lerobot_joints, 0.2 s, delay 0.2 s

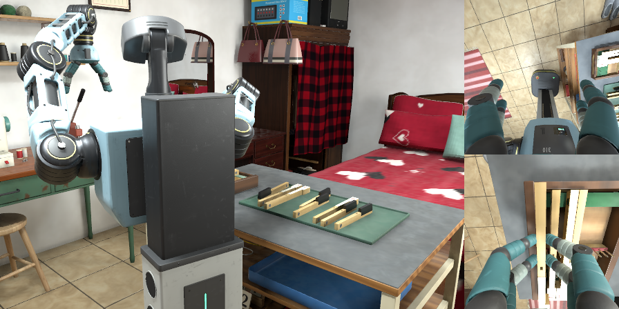R joints -55 141 19 60 -41 69 -18, 558 -453 97, 0 -1 -100, -98 -20 0, 7, tips 19 -12 131, 19 11 131, -19 11 131, -19 -12 131. L joints 139 3 -111 43 -44 115 -49, 475 60 429, 0 0 -100, 0 -100 0, 112, tips 19 66 131, 19 -66 131, -19 -66 131, -19 66 131. Torso joints 615. Base. Camera -874 406 520, 81 -54 -23, -56 -83 0
{"right_j1.pos": -55.3, "right_j2.pos": 140.8, "right_j3.pos": 19.2, "right_j4.pos": 59.7, "right_j5.pos": -40.9, "right_j6.pos": 69.3, "right_j7.pos": -17.6, "right_grip.pos": 6, "right_thumb_x.pos": 18.6, "right_thumb_y.pos": -12.2, "right_thumb_z.pos": 130.6, "right_index_x.pos": 18.6, "right_index_y.pos": 11.1, "right_index_z.pos": 130.8, "right_middle_x.pos": -18.6, "right_middle_y.pos": 11.3, "right_middle_z.pos": 130.8, "right_ring_x.pos": -18.6, "right_ring_y.pos": -12.3, "right_ring_z.pos": 130.6, "left_j1.pos": 139.1, "left_j2.pos": 2.6, "left_j3.pos": -110.7, "left_j4.pos": 42.5, "left_j5.pos": -43.7, "left_j6.pos": 114.9, "left_j7.pos": -48.8, "left_grip.pos": 100, "left_thumb_x.pos": 18.6, "left_thumb_y.pos": 66.1, "left_thumb_z.pos": 131.0, "left_index_x.pos": 18.6, "left_index_y.pos": -66.1, "left_index_z.pos": 131.0, "left_middle_x.pos": -18.6, "left_middle_y.pos": -66.1, "left_middle_z.pos": 131.0, "left_ring_x.pos": -18.6, "left_ring_y.pos": 66.1, "left_ring_z.pos": 131.0, "t1.pos": 614.6, "forward.pos": 0.0, "left.pos": 0.0, "turn_left.pos": 0.0}

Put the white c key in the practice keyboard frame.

{"right_j1.pos": -56.2, "right_j2.pos": 140.9, "right_j3.pos": 19.5, "right_j4.pos": 59.2, "right_j5.pos": -40.4, "right_j6.pos": 69.0, "right_j7.pos": -17.9, "right_grip.pos": 0, "right_thumb_x.pos": 18.6, "right_thumb_y.pos": 0.1, "right_thumb_z.pos": 125.3, "right_index_x.pos": 18.6, "right_index_y.pos": -9.3, "right_index_z.pos": 120.2, "right_middle_x.pos": -18.6, "right_middle_y.pos": -7.5, "right_middle_z.pos": 121.5, "right_ring_x.pos": -18.6, "right_ring_y.pos": 5.8, "right_ring_z.pos": 122.1, "left_j1.pos": 139.1, "left_j2.pos": 2.6, "left_j3.pos": -110.7, "left_j4.pos": 42.5, "left_j5.pos": -43.7, "left_j6.pos": 114.9, "left_j7.pos": -48.8, "left_grip.pos": 100, "left_thumb_x.pos": 18.6, "left_thumb_y.pos": 66.1, "left_thumb_z.pos": 131.0, "left_index_x.pos": 18.6, "left_index_y.pos": -66.1, "left_index_z.pos": 131.0, "left_middle_x.pos": -18.6, "left_middle_y.pos": -66.1, "left_middle_z.pos": 131.0, "left_ring_x.pos": -18.6, "left_ring_y.pos": 66.1, "left_ring_z.pos": 131.0, "t1.pos": 614.6, "forward.pos": 0.1, "left.pos": 0.0, "turn_left.pos": 0.0}
